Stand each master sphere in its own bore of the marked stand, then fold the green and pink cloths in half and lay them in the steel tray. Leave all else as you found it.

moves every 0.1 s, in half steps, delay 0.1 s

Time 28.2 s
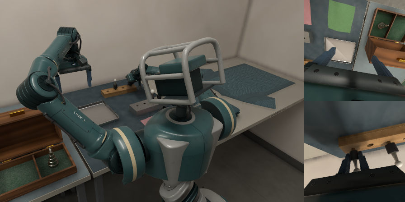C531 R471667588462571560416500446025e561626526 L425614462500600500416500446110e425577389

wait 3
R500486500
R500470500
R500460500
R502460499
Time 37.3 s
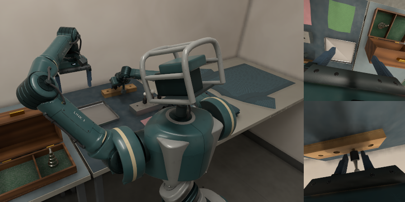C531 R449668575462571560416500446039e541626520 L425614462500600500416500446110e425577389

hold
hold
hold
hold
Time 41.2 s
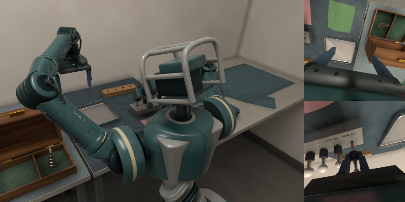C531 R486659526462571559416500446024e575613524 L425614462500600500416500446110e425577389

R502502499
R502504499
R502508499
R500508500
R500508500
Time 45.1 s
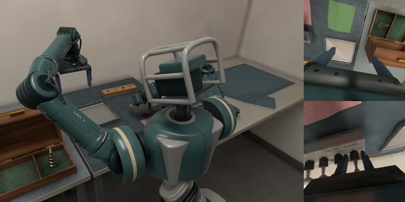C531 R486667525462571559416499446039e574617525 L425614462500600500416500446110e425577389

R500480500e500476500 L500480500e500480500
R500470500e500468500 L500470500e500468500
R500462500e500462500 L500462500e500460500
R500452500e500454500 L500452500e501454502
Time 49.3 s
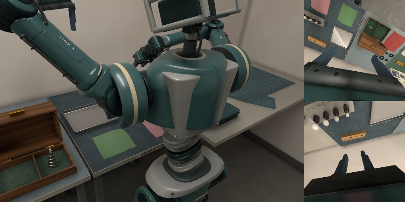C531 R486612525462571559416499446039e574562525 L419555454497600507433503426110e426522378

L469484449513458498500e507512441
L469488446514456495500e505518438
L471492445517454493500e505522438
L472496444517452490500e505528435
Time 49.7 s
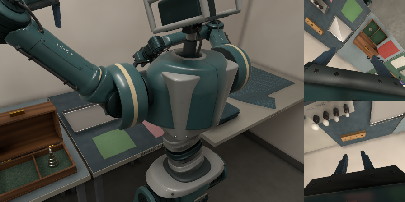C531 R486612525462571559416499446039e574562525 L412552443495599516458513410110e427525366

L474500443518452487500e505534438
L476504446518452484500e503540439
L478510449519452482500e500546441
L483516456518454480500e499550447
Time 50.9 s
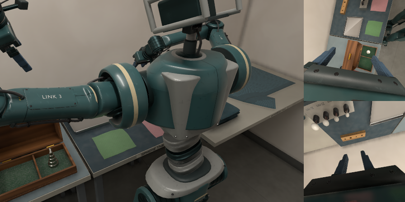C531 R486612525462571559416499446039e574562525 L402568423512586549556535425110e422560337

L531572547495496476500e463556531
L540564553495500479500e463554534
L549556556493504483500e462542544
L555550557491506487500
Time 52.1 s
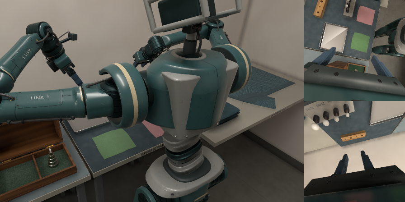C531 R486612525462571559416499446039e574561525 L432599451535589529557505418110e403576366

L539520509488504511500e493474539
L533520506489502513500e497470537
L527518503489502513500e496472530
L520516501491502511500e500472527
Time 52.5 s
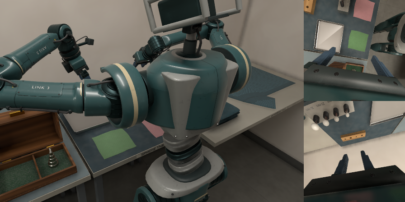C531 R486612525462571559416499446039e574561525 L442604454528594518554501416110e402570375

L516514498491500511500e500476524
L513512498493500510500e502474520
L510510497494500509500e503478518
L506508498496500508500e501482509
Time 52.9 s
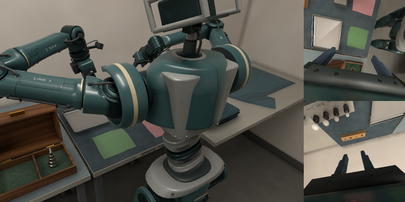C531 R486612525462571559416499446039e574561525 L446607454519597512553500415110e402564380

L503506498496500505500e503488510
L502504496498500504500e503488505
Le501496502
L500502500498500501500
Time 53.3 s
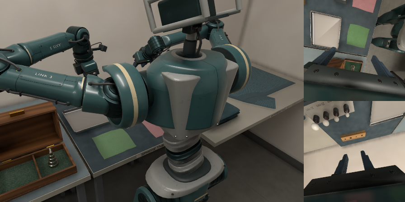C531 R486612525462571559416499446039e574561525 L447609453515598509553500415110e402561382

hold
hold
hold
R501500494496504501500 L500506497
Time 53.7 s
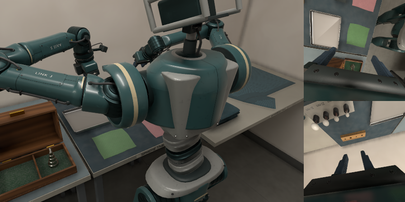C531 R486612525462571559416499446039e574561525 L447609453514599509553500415110e402561383

R504502488490510503500 L502516496500500500493
R506504484482516503500 L504528495
R508506480478520503500 L504534495502500499491
R505508477476522505500 L505534497
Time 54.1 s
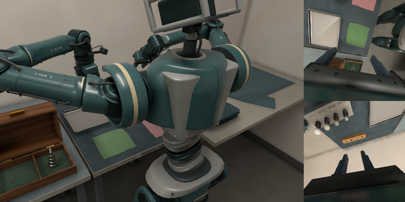C531 R487612523465575556412494452039e574562525 L447612453514599509553500415103e402562382

R506510474475522506504 L505534497500500500495
R505512472475522506500 L503534498
R505516472476522505497 L502534496500500500496
R502516469476522505500 L502536496
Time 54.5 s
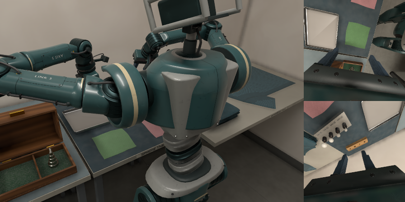C531 R488614518470583547406484469043e572563526 L448620452515599509553500415094e401565382

R501518467476522505500 L501536494500498500495
R500520468475522506500 L502536496
R501520470475522506500 L503536498500500500496e498506501
R500522468475522506500 L503536498
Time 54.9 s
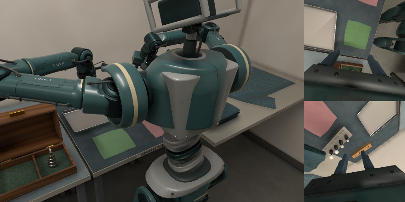C531 R488618511473589537404476488040e570566526 L449627451515599509554500416085e401568382

R497522465476522505505 L502534496501500502495
R495526465476522505500 L502536496
R495526465476522505500 L500536497500500500496
R495526465475522506497 L500534497
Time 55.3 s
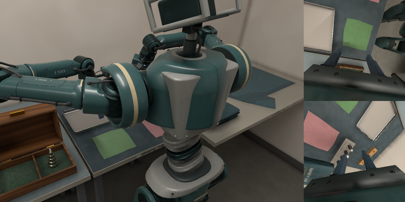C531 R488623504475594525404472509045e568570526 L449635450514599510554500416076e401570382

R493528463475522506500 L502534496500500500495
R495530462476522505500 L502534496
R495532462476522505500 L502534496500500500496
R493532463475522506500 L502536499
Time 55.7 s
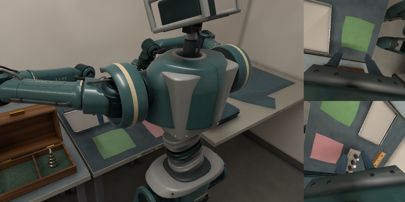C531 R487628497474596513408472528042e567576527 L450641450514599509554500416067e400573383

R492534464475522506500 L500536500500500500496
R492534464475522506504 L500536500e500508510
R490534465476522505500 L502536499500500500497e497508507
R490536465476522505500 L502536499e499512508
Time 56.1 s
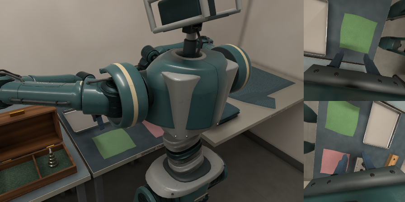C531 R485636489471596499417476549043e566584527 L450650449514599509554500416059e400576385

R489536464476522505500 L502536496500500500497e498514504
R491536463475520506500 L502536499e497512507
R491538463476520507500e508524497 L502536499e500512510
R489546461479520505500e504544492 L502536499e498512511
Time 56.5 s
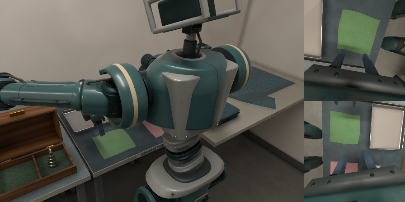C531 R482643481467593486427483566046e566592526 L450658449515599509554500416053e400578387

R488558459481518504503 L502536499500500500495
R486570456481516504500 L503536500
R484576457483516504497 L501534502500500500497
R485574462483516504500 L503530500
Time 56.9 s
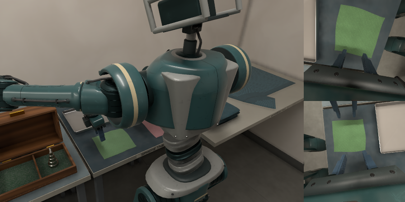C531 R480655473461589478437492577049e566603523 L451666449515599509554500416048e400581389

R486566470485514503500 L502526499
R489552478490510503500 L502520499
R494538485494506502500 L502514499
R497518492497504502500 L500508500
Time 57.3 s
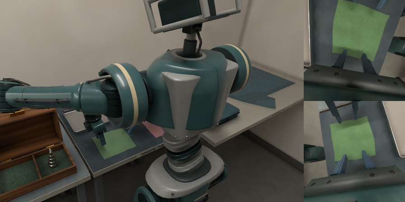C531 R477669466456586473445499583045e566614518 L451671449515599509554500416045e400584391

R500506497
R500500500500500500500
hold
hold
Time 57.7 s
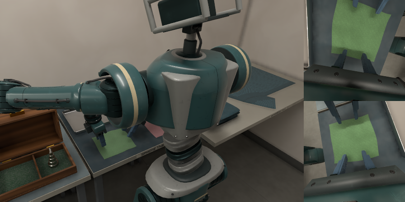C531 R476672465455585472446499584045e566617517 L451672449515599509554500416045e400585391

R500512500 L502512499
R500524500 L502524499
R500526500 L502528499
R500522500 L500524500
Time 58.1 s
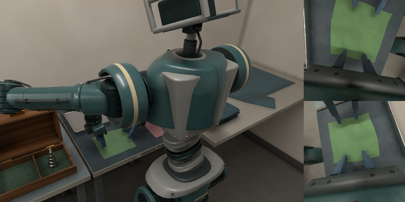C531 R476674465455585472446499584045e566618516 L451675449514599509554500416045e400586392

R503516500 L500516500
R503512500 L501510502
L501504502502500499497
hold
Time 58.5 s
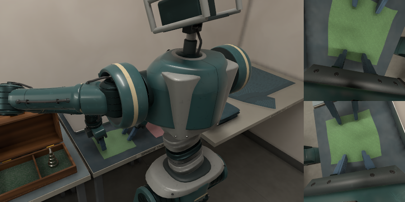C531 R476677465455585472446499584044e567619516 L451678449514599509554500416045e401588393

L500504500500500500500
hold
hold
hold
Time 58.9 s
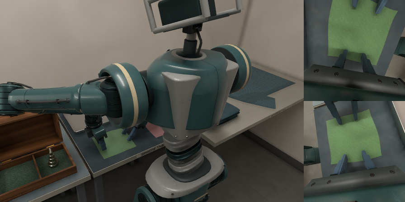C531 R476677465455585472446500584044e567619516 L451678449514599509554500416042e401588393

R503508500502500499493 L501504502500500500496
hold
hold
R499508506
R499508506502500499494 L498504501502500499493
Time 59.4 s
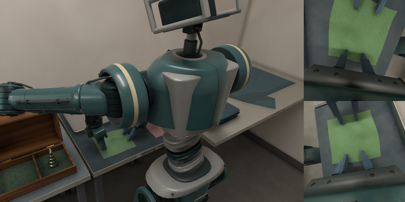C531 R477677464455585472446500584038e567619516 L451678449514599509554500416039e401588393

hold
L498504501
hold
R501508504502502499494 L498504501500498500495
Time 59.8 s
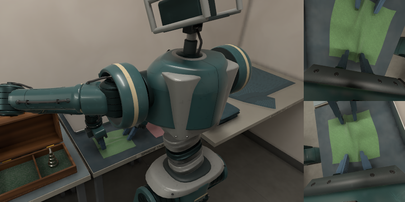C531 R477677464455585471446500584034e567619516 L452678449515598510554501416033e401588393

hold
R499508506502500499500 L498504501500500500500
hold
R501508504502500499494 L498504501500500500494
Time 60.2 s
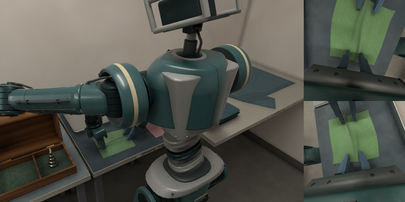C531 R477677464455585471446500584029e567619516 L452678449515598510554500416029e401588393

hold
hold
hold
R501508504502500499493 L498504501500500500494
hold
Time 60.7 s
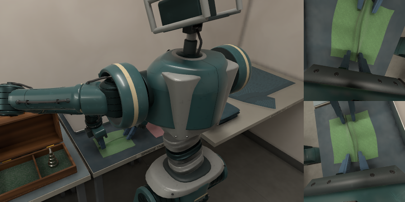C531 R477677464455585471446500584024e567619516 L451678449515598510554500416024e401588393

hold
hold
R501508504502502499495 L498504501500500500494
hold
hold
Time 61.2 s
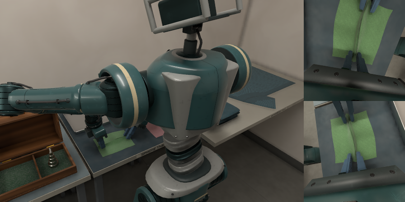C531 R477677464455585471446500584015e567619516 L451678449515598510554500416014e401588393

hold
R501508504502500499495 L500504500500500500496
hold
hold
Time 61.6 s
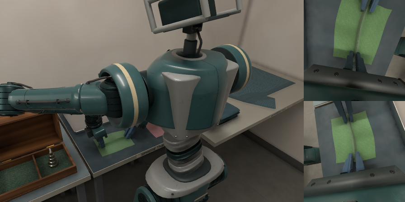C531 R477677464455585472446499584010e567619516 L451678449515598510554500416009e401588393

hold
R501508504500500497497 L498504501500500500497
hold
L500504500500500500503
hold
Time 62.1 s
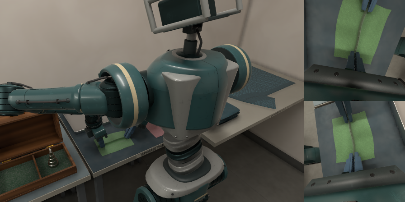C531 R477677464455585471446500584004e567619516 L451678449514598510554501416004e401588393

L500504500500498500495
hold
hold
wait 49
R500500503 L500496500
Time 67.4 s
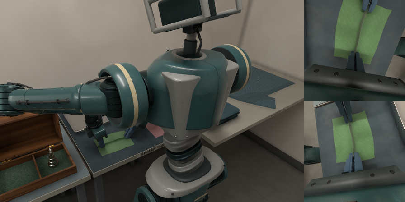C531 R477677464455585471446500584004e567619516 L451678449514598510554501416003e401588393

R500490503 L500488500
R500476503e497484510 L498476501e498482497
R501466502e498480511 L500468500
R501462502e500480510 L502462499
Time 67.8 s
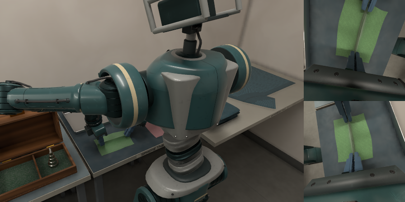C531 R477674465456585472446500584004e566618517 L451675449514598510554501416003e400586392

R498458501e497480510 L500458500
R500458500e497480510 L500456500
R500458500e497480510 L500456500
R498458501e497480510 L501456502
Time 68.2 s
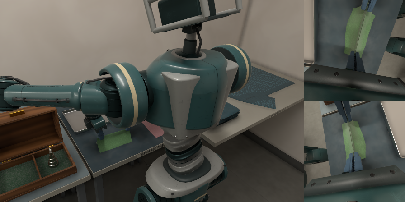C531 R477665465456585472446500584004e566613519 L452666449514598510554501416003e400582390

R497458500e494480509 L500458503
R500462500 L500464500
R500466500 L499468498
R500472500 L499474498
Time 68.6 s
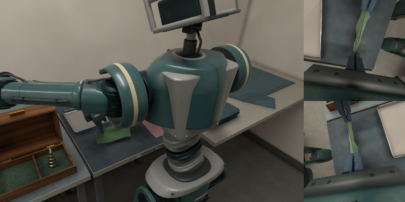C531 R476657465456585472446500584004e565609520 L452657449514598510554501416003e400578388

R502480499 L500480500
R502490499 L500490500
hold
R500500500
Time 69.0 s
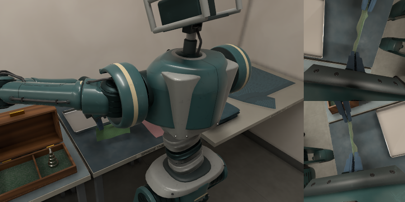C531 R477653465456585472446500584004e564607521 L452654449514598510554501416003e400577386

hold
hold
hold
hold
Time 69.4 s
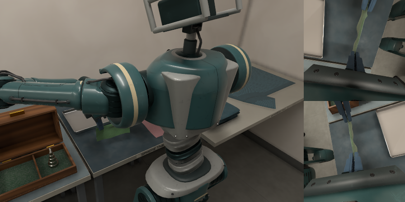C531 R477653465456585472446500584004e564607521 L451654449514598510554501416003e400577386

hold
hold
hold
hold
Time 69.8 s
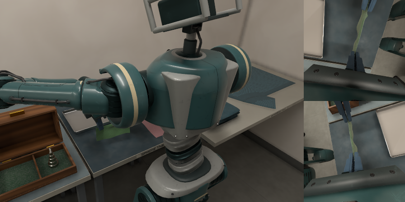C531 R477653465456585472446500584004e564607521 L451654449514598510554501416003e400577386

hold
R498498504501500502500 L497500502
R494498509 L493498507
R487498516504500502500 L487498516501500502500
R481496526504500502500 L483498524504502502500
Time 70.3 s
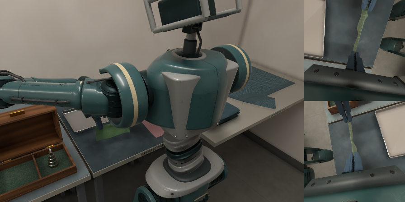C531 R476653466455585472446499584004e564607521 L451653450514598510554501416003e400577386

R476496535505502504500 L477496533505500504500
R470498541506502505500 L472496540506500505500
R466498549508500504500 L465496547509500506500
R463498555509500506500 L461498555509500506500
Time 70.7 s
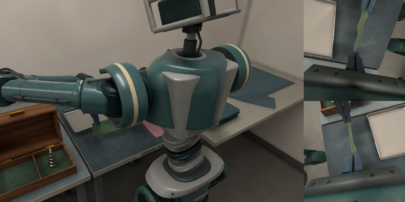C531 R471652472453585476447495584004e563606522 L446653456512598513554505416003e400576389

R458498562509500506500 L455498561509500506500e500496524
R453498565510500507500 L453498565510500507500e502494530
R451496569512500506500 L451498569511500509500e501492529
R448496571512500506500 L449498573513500508500
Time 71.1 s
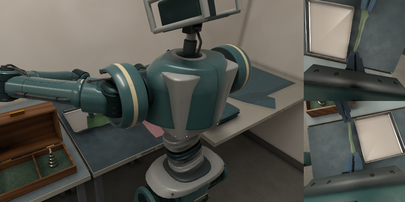C531 R462652485449584481447487583004e561604522 L437652469508598520553513416003e400576394

R446498573511500509500 L446502573513500508500
R447502574511500509500 L446504573513500508500
R448504576513500508500 L446504573513500508500
R450506575513500508500 L449506573513498508500
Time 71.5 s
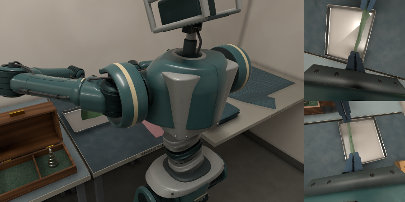C531 R450652503444582489447476582004e556602521 L425653487502596530552524418003e401576401

R451508572513502508500 L452508571511498509500
R453510568510502507500 L454510567511500509500e510508542
R454510562510500507500 L456512563510500507500e511508539
R459512556510500507500e465502486 L458514559511500505500e511514536
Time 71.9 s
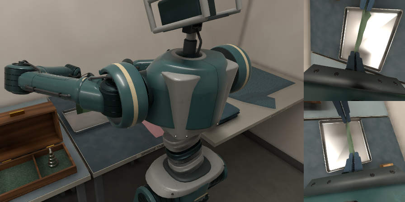C531 R440653518440580495449467579004e549603519 L415655502496593537551534421003e403579410

R463512551509500506500e467498484 L461512552509500506500
R468510548508500504500 L466508546509500506500
R476510539508500504500 L474508536506500505500
R482508530505502504500 L478506528505500504500
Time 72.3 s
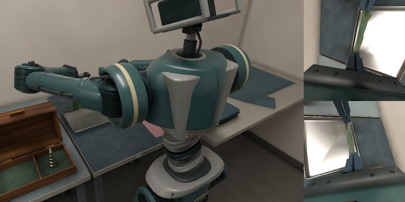C531 R433656527438578499450461577004e541603516 L408657511494591542550539423003e406582417

R488506521502502503500 L487504519
R492502513 L491502511
L496500505501500502500
R500500503502500499500
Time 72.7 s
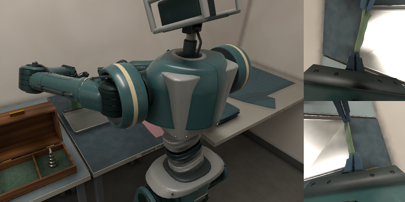C531 R430657532436577502451458576004e538604513 L405658516492589544549542424003e407583421

hold
R500500500
hold
hold
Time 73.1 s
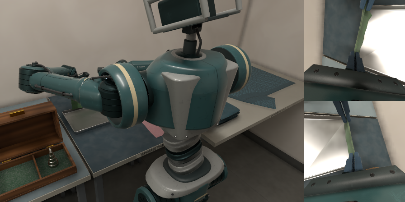C531 R430657532436577502451458576004e537603513 L405658516492589544549542424003e407584421

hold
hold
hold
hold
